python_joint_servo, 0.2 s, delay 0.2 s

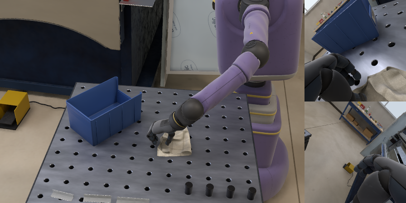R joints 115 4 -67 107 74 -115 95, 412 37 1144, 0 0 -100, 100 0 0, 83, tips 17 -11 104, 26 92 107, 7 92 107. L joints 98 95 -118 57 145 -45 -68, 358 742 828, 1 -2 -100, -100 6 -1, 26, tips 17 -19 105, 26 -61 106, 7 -61 106. Torso joints 276. Camera 218 1809 1815, 13 -79 -60, -98 -18 2
right.servo_j([2.012, 0.063, -1.173, 1.860, 1.295, -2.013, 1.661])
right.gripper.move(0.083)
right.move_thumb(0.017, -0.011, 0.104)
right.move_index(0.026, 0.092, 0.107)
right.move_middle(0.007, 0.092, 0.107)
left.servo_j([1.716, 1.664, -2.059, 0.996, 2.539, -0.792, -1.185])
left.gripper.move(0.026)
left.move_thumb(0.017, -0.019, 0.105)
left.move_index(0.026, -0.061, 0.106)
left.move_middle(0.007, -0.061, 0.106)
torso.move(0.276)

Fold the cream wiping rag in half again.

left.servo_j([1.700, 1.634, -2.108, 0.969, 2.625, -0.767, -1.237])
left.gripper.move(0.027)
left.move_index(0.026, -0.062, 0.106)
left.move_middle(0.007, -0.061, 0.107)
